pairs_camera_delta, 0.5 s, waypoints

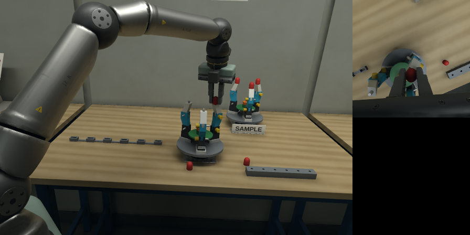R 133 -60 879, 4 87 50, 92 17 -37, 19. Base. Camera 465, 3 -93 -37

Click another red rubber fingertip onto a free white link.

position x=+1 y=+2 z=+1 rotation rx=+0.1 ry=+0.0 rz=+0.0 grip=+10
